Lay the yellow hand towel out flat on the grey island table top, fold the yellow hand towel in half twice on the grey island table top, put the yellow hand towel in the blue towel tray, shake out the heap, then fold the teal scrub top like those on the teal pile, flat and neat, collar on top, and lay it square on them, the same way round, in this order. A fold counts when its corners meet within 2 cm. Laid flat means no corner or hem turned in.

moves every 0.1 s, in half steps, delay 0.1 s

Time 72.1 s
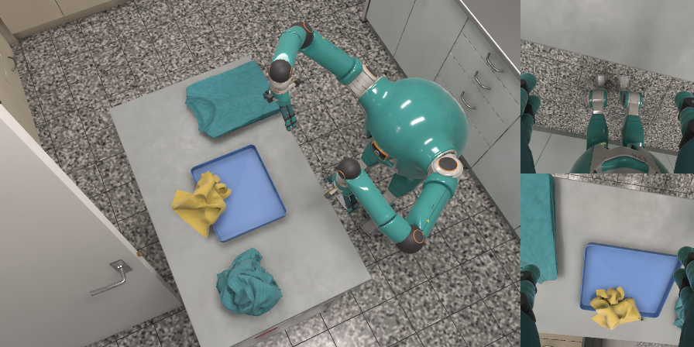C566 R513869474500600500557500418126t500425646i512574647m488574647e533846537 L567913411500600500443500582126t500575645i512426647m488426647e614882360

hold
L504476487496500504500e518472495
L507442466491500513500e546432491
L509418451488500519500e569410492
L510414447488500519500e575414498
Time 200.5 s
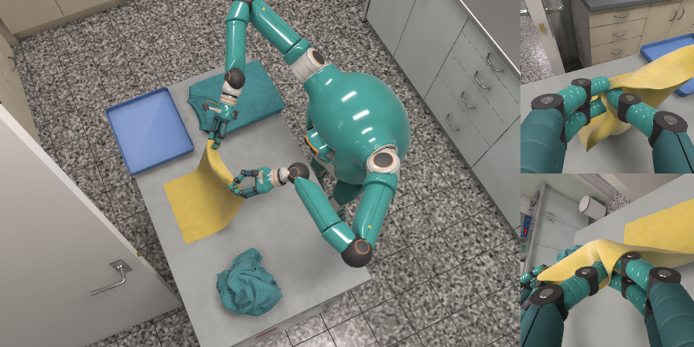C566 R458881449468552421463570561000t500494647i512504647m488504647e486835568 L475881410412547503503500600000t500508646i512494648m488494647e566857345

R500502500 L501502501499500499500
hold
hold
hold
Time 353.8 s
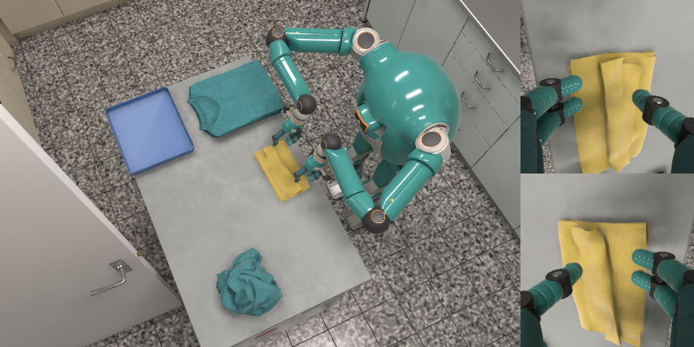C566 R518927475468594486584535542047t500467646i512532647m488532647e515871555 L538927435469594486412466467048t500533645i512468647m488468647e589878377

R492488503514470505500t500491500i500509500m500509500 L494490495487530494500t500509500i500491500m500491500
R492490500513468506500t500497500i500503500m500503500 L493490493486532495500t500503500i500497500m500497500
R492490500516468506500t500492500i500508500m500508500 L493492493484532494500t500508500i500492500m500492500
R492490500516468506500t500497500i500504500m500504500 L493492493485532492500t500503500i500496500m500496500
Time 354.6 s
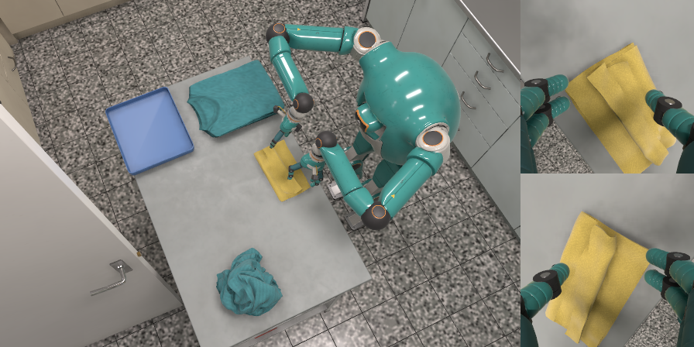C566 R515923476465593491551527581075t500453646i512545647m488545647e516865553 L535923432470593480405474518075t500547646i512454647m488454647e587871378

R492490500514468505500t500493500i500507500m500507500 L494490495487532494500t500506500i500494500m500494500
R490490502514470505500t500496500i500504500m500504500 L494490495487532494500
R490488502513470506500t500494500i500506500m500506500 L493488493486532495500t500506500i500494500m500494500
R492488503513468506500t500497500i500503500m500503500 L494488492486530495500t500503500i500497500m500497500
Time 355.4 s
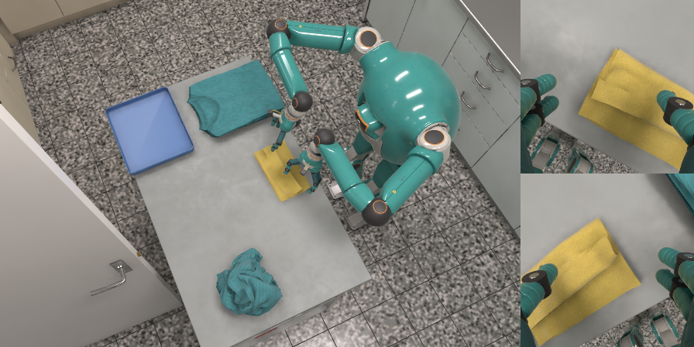C566 R511918476460591493505510599097t500442646i512557647m488557647e516859553 L532919429469592475423492564097t500558646i512444647m488443647e587865379

R490488502513468506500t500494499i500506499m500506499 L494490495486532495500t500506500i500493500m500494500
R493492502513472506500 L494492495486530495500
R496496502509482502500i500504500 L497494497493518496500e500484500
Rt500498500i500502500m500502500 Li500499499
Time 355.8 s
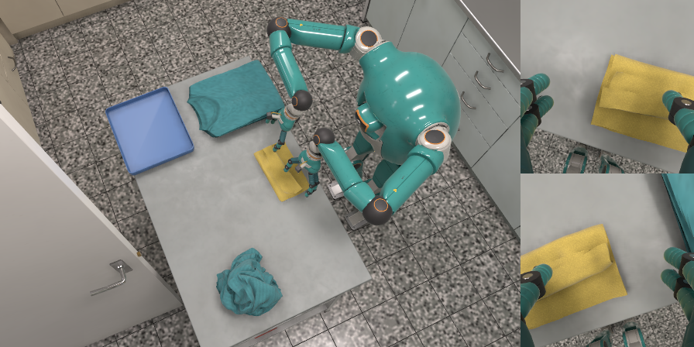C566 R509916477458591493485501599108t500437645i512562646m488562646e516858553 L531917428467591473438500578109t500564646i512437647m488438647e587862379

L500500500500500500500
hold
R500502497500502500500t500505500i500496500m500495500 L500502500500498500500t500495500i500503500m500503500
R497508494498514496500t500506501i500497501m500497501e499498489 L494508500504486498500i500504500
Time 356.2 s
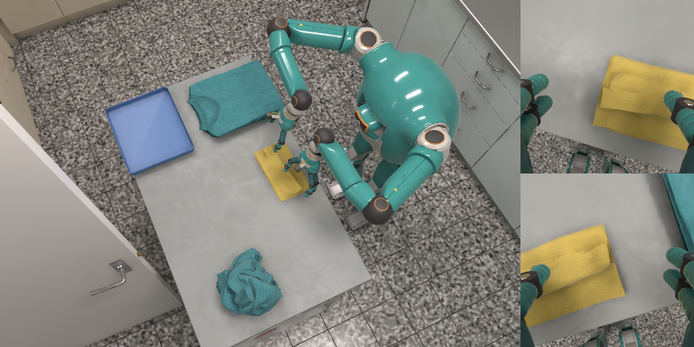C566 R509916477458591493485501599109t500436645i512562647m488562647e516858553 L531917428467591473437500578108t500563646i512438647m488438647e587862379

R492514490495528493500t500511501i500493501m500493501 L487512499510472498500t500495500i500505500m500504500
R489516488494534489500t500503500i500495500m500495500 L483514501513466498500i500505500m500504500
R491518489494536489500t500504499i500493499m500493499 L484516499511466497500t500494500i500509500m500507500
R492514488494534489500t500506499i500492499m500492499 L486514501511466497500t500491500i500505500m500510500
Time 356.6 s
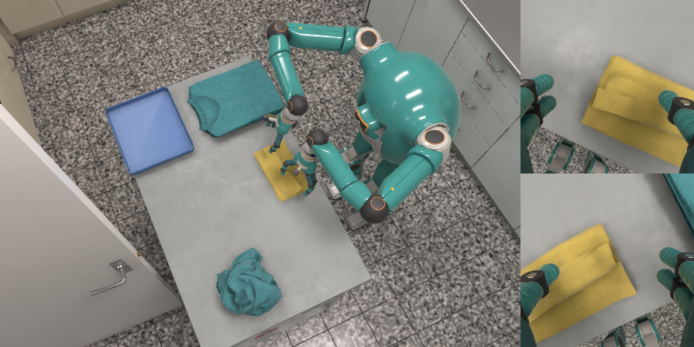C566 R507920474464593499509505600094t500444646i512555647m488555647e516860549 L528920428475593474421496562096t500558646i512445646m488444647e584865381

R492514488494534489500t500501500i500498500m500498500 L487514499513466498500t500491500i500508500m500511500
R491516486494534489500t500498500i500497500m500497500 L487516502513466498500t500493500m500509500
R492518488494534489500t500505500i500490500m500490500 L487516502511466497500t500494500i500509500m500506500
R491518489494534489500t500511500i500488500m500488500 L487516502511466497500t500494500i500505500m500504500
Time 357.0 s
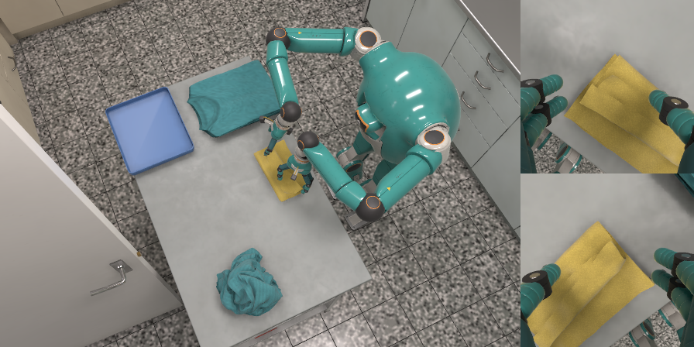C566 R506923472471596502531507595088t500445645i512551647m488551647e515862545 L526923428483596477410494542079t500549646i512451646m488454647e582867383

R491516489494534489500t500512500i500488500m500488500 L487516502513466498500t500494500i500508500m500508500
R491516489495534490500t500509500i500495500m500495500 L487516502513464498500t500493500i500511500m500510500
R490516491495534490500t500506500i500492500m500492500 L486516501513466498500t500493500i500512500m500512500
R491516489492534490500t500505500i500495500m500495500 L486516501511466497500t500489500i500511500m500505500
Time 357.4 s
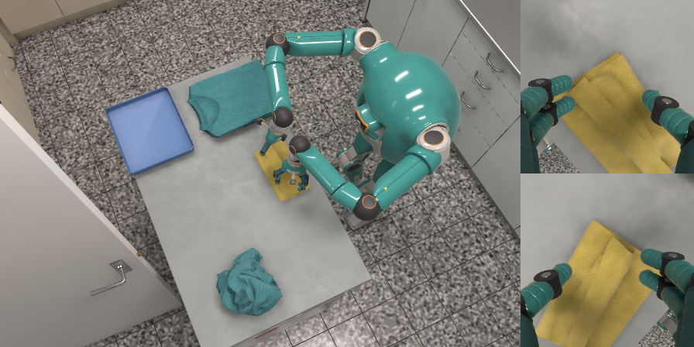C566 R504927470481598505557507582062t500459645i512538647m488538647e515867541 L523927429491598483401493513059t500540646i512464647m488464647e580871385

R491516489492534490500t500511500i500492500m500492500 L486516501511466497500t500488500m500508500
R491516489494534489500t500512500i500489500m500489500 L484514499513466498500t500488500i500505500
R492516488494534489500t500512500i500488500m500488500 L484516499513466498500i500508500m500509500
R492516488494534489500t500512500i500489500m500489500 L486516498513466498500t500494500i500510500
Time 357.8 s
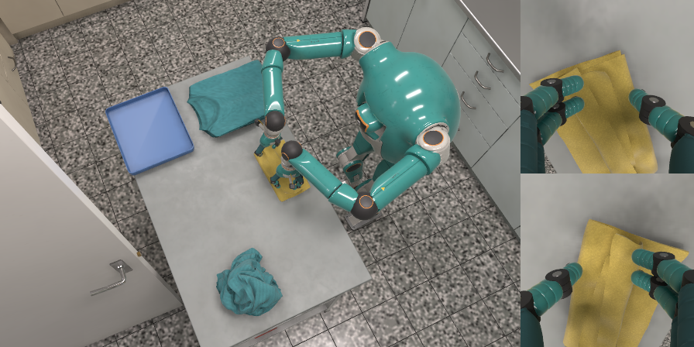C566 R503930467490599504577505564039t500471646i512527647m488527647e515870539 L520930429497599490401495487038t500527646i512472647m488472647e579875387

R491516489494534489500t500505499i500497499m500497499 L486516498511466497500t500494500m500509500
R491516489494534489500t500502500i500497500m500497500 L487514499511466497500t500494500i500507500
R491516489495532490500t500505500i500495500m500495500 L489516501513468498500t500494500i500505500m500506500
R494520495497520494500t500504500i500496500m500496500 L493518499508480500500t500494500i500505500m500506500
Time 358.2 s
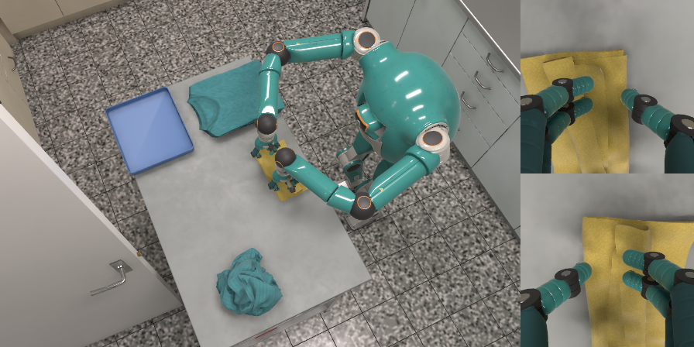C566 R501934465499600501591500542027t500477645i512521646m488521647e515873537 L517933429500600499407500463022t500520646i512481647m488480647e579878388

R499522499t500505500i500495500m500495500 L499520499t500497499i500502499m500503499
R501522501t500502500i500499500m500499500 L501520499t500491497i500507498m500508497
R500520500t500508497i500494498m500494498 L503520500t500499500i500502500m500502500
R500520500t500502500i500498500m500498500 L503520500
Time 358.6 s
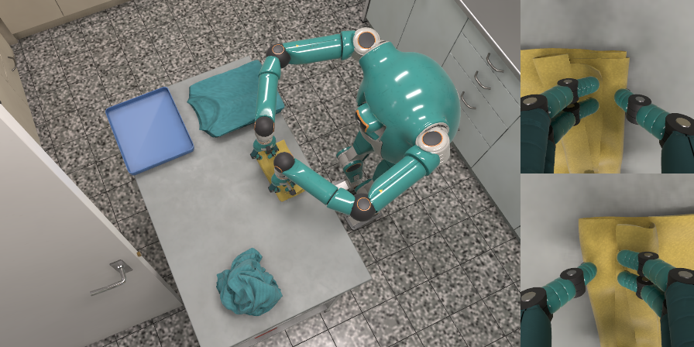C566 R501938464500600501592500540017t500483645i512517646m488517646e515876537 L517938429500600500408500460009t500513644i512486645m488487645e579880388

R499520499t500505499i500496499m500496499 L501520501m500498501
R501512499t500499502i500500501m500500501 L500512500
Rt500504499i500496499m500496499 L500504500
Rt500507497i500494498m500494498 L500500500
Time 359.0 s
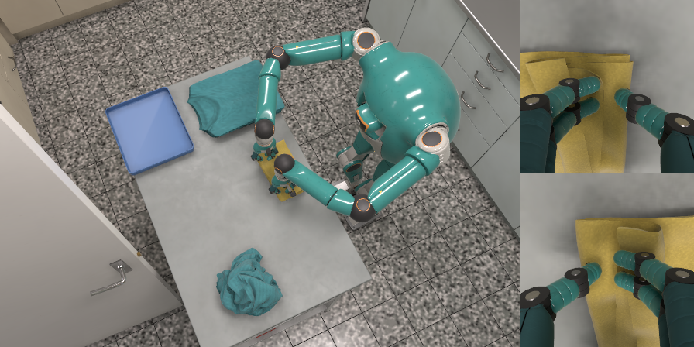C566 R501941464500600501592500540011t500486645i512514646m488514646e515877537 L517940429500600500408500460013t500516646i512485646m488485647e579882388

Rt500506498i500495499m500495499
Rt500495502i500503502m500503502
R499502501t500493503i500505502m500505502
R500500500
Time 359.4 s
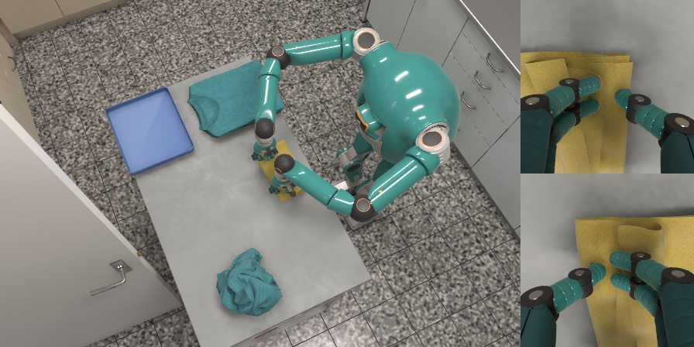C566 R501941464500600501592500540006t500488644i512512646m488511646e515877537 L517941429500600500408500460013t500516646i512485646m488485647e579882388

hold
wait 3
Rt500497500i500502500m500503500 Lt500503500i500497500m500498500
R503502500t500495500i500504500m500505500 L503502500t500504500i500496500m500496500
R506502503t500498500i500502500m500502500 L506502503t500502500i500497500m500498500
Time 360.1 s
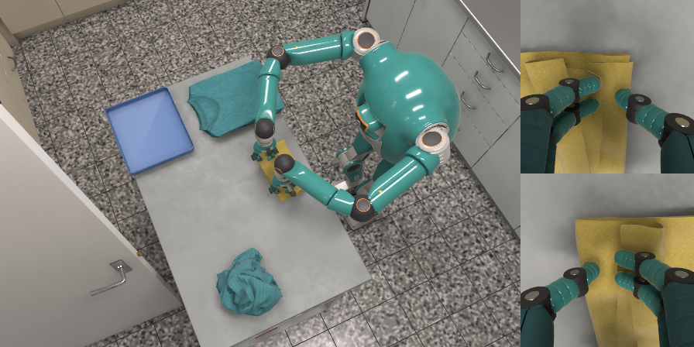C566 R501941464500600501592500540014t500484646i512515647m488515647e515877537 L517941429500600500408500460014t500516646i512485646m488485647e579882388

R509504505t500494500i500507500m500506500 L509504502t500506500i500494500m500494500
R509504505t500498500i500503500m500502500 L510504504t500503500i500498500m500497500
R509504502t500492500i500509500m500509500 L510504504t500509500i500492500m500491500
R509504502t500498500i500502500m500503500 L507504504t500502500i500498500m500498500
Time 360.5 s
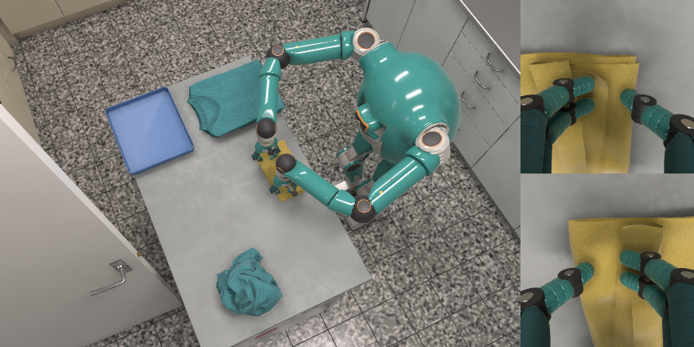C566 R503942465500600501592500540025t500478646i512521647m488520647e515878538 L519941430500600500408500460026t500522646i512480646m488479647e580883387

R507504504t500490500i500510500m500510500 L507504504t500509500i500490500m500491500
R509504505t500496500i500502500m500502500 L507504504t500502500i500497500m500498500
R509504505t500489500i500510500m500510500 L509504502t500510500i500490500m500490500
R507506504t500495500i500502500m500502500 L509504502t500502500i500498500m500498500
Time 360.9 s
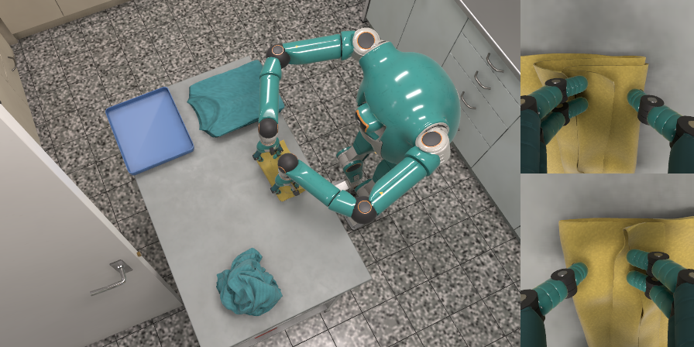C566 R504942466500600501592500540039t500471646i512527647m488527647e515878539 L521942431500600500408500460039t500529646i512473647m488473647e581883386

R509504502t500490500i500510500m500510500 L510504504t500509500i500490500m500490500
R509504502t500496500i500505500m500503500 L509504505t500502500i500495500m500498500
R509504505t500487500i500515500m500510500 L507504504t500509500i500486500m500490500
R507502504t500486500i500516500m500509500 L509504502t500509500i500485500m500491500
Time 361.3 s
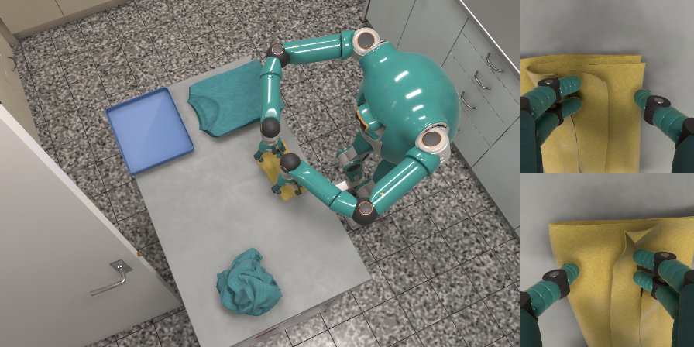C566 R506943466500600501592500540053t500464645i512533646m488534647e515879540 L522943431500600500408500460052t500535646i512466646m488466647e581883385

R506502503t500487499i500515499 L507504501i500485500
Rt500491499i500510499m500506500 Li500488500m500494500
Rm500502500 Lm500496500
Rt500502500i500499500m500497499
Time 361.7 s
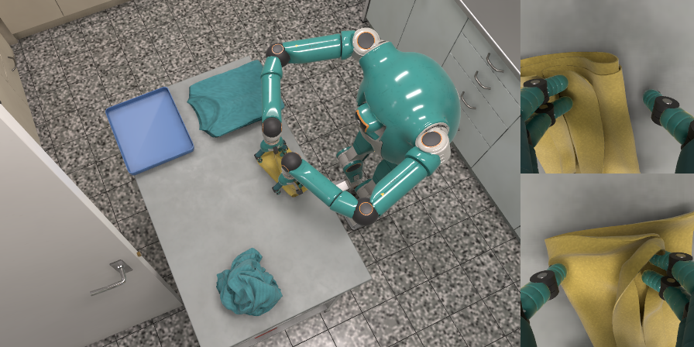C566 R507943467500600501592500540077t500451645i512547646m488543647e515879541 L523943432500600500408500460071t500544646i512454646m488457647e582884385

Rt500512500i500490500m500490499 Li500496500
Rt500520499i500484500m500485499 Li500498500
Rt500520498i500483499m500486498 Li500499500
Rt500513498m500490499 Li500500501
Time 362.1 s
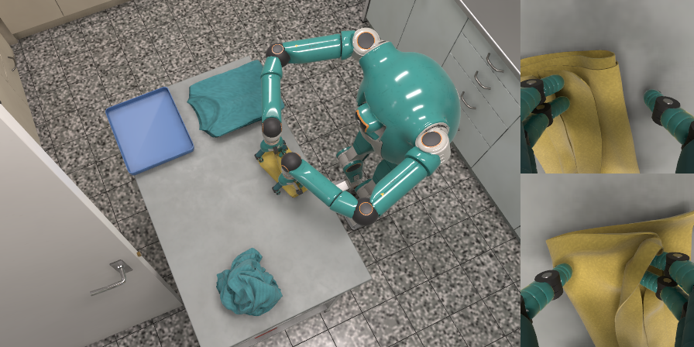C566 R507943467500600501592500540053t500465645i512537646m488532646e515879541 L523943432501600500408501460074t500544646i512452646m488455647e582884385

Rt500506500i500491500m500492500 Li500501501m500501500
Li500502501
Rt500500501 Li500503500
Rt500501500i500497500m500497500 L500500500500500500500i500503500m500501500
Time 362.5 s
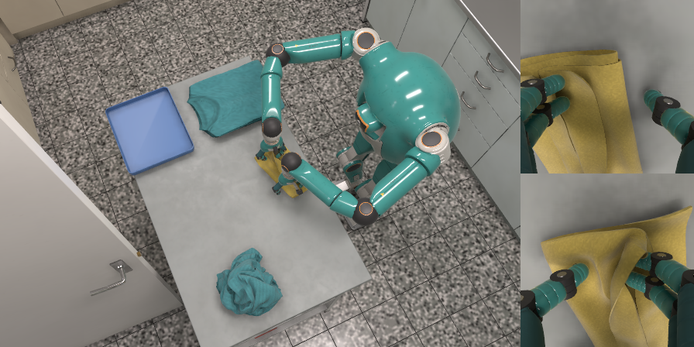C566 R507943467500600501592500540034t500474644i512527646m488524645e515879541 L524943432501600500408501460073t500544646i512453647m488456647e582884385

Rt500501500 L500492500i500504500m500501500
Rt500500501i500499501m500499501 L499480499i500504500
Rm500500501 L497468500
L497464500i500501500
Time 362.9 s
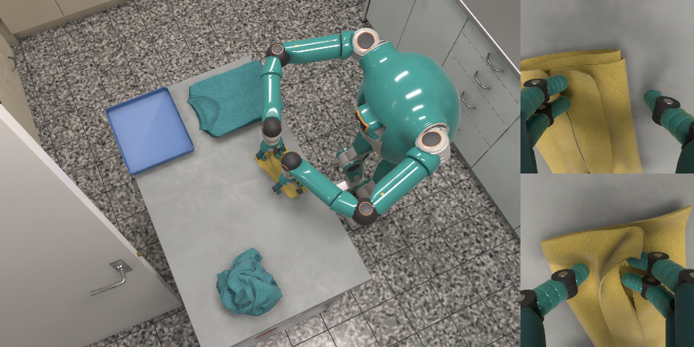C566 R507943467500600501592500540032t500474644i512525646m488521646e515879541 L524941432501600500408501460071t500544646i512456647m488456647e581883385

Ri500499500 L501462501t500497500i500502500m500502500
Rm500499500 L507462504t500491499i500507500m500507500
L509462508t500499500i500502500m500501500
L509462511t500492499i500507499m500507499
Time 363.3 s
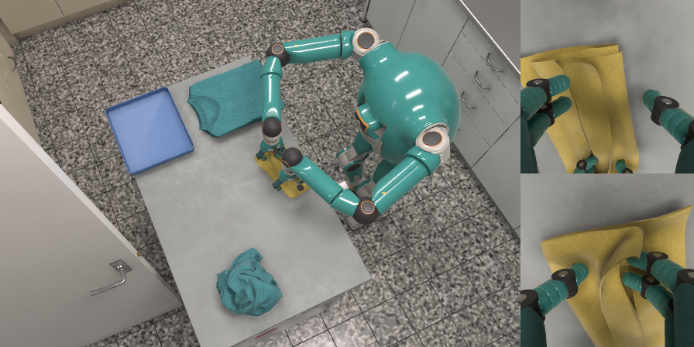C566 R507943467500600501592500540032t500474645i512525646m488521646e515879541 L524932432501600500408501460062t500539645i512460647m488460647e581878384

L509462511499500501500t500501500i500501500m500502500
L510462509
L507472507t500502500
L503488503
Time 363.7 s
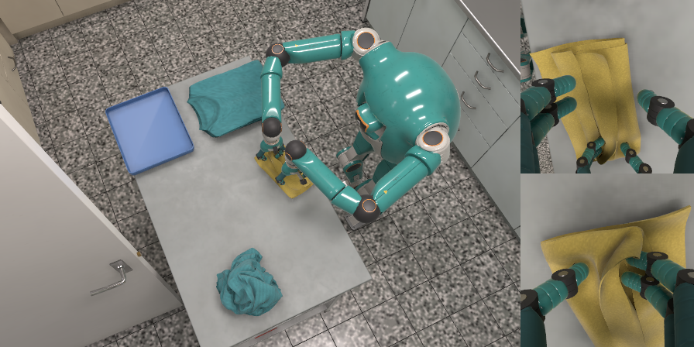C566 R507943467500600501592500540032t500474645i512525646m488521646e515879541 L526924435500600500408500460060t500539645i512462646m488462647e581874384

hold
hold
Rt500499500m500501500
R501500501t500494501i500506501m500508501
R504500504t500497500i500503500m500506500
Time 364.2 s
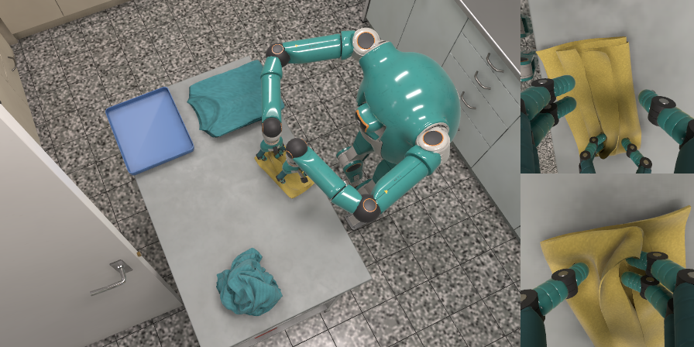C566 R507943467500600501592500540033t500473645i512525646m488521646e515879541 L526923435500600500408500460060t500539645i512462646m488462647e581874384

R507500504t500489500i500513500m500515500
R509500502t500497500i500505500m500506500
R507500501t500490500i500513500m500512500
R506502503t500496500i500507500m500505500
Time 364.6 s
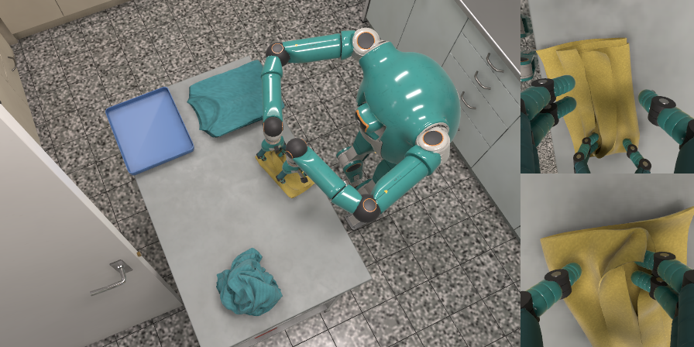C566 R509943467500600501592500540050t500466645i512533647m488532647e515879541 L526923435500600500408500460060t500539645i512462646m488462647e581874384

R507502504t500489500i500516499m500512500
R507500504t500496500i500509500m500505500
R507500504t500487500i500517499m500511500
R506502503t500479499i500524498m500516500
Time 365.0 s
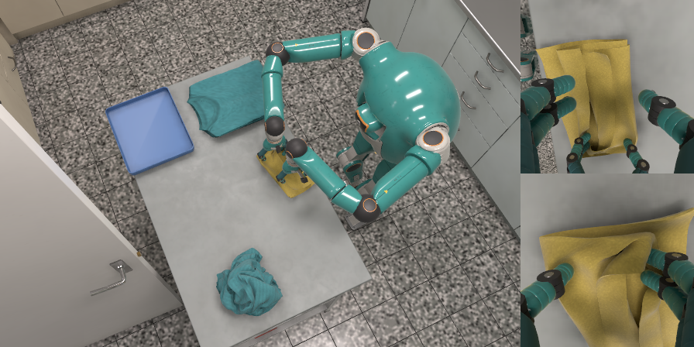C566 R510943468500600501592500540068t500458645i512545646m488542647e515879542 L526923435500600500408500460060t500539645i512462646m488462647e581874384

Rt500474498i500526497m500517500
Rt500480498i500521497
Rt500496499i500506499
Rt500504501i500493502
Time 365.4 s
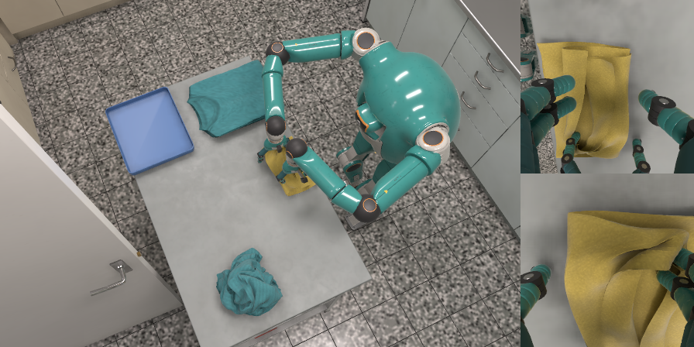C566 R511943468500600501592500540113t500434644i512569644m488558647e515879542 L526923435500600500408500460060t500539645i512462646m488462647e581874384

Rt500506502i500489503
Rt500504501i500491502
hold
hold
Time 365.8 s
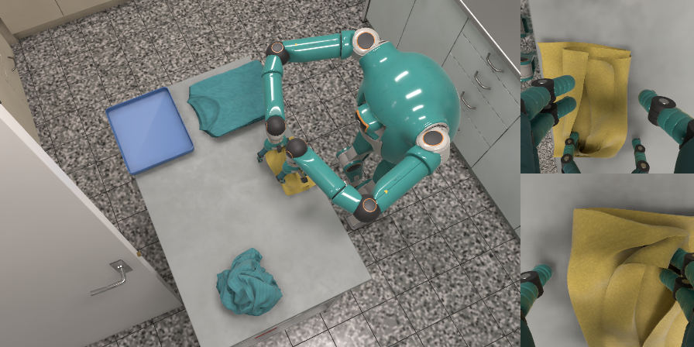C566 R511943468500600501592500540106t500438646i512562646m488559647e515879542 L526923435500600500408500460060t500539645i512462646m488462647e581874384

hold
hold
hold
L502516507t500498500i500502500m500503500
L505532513m500502500
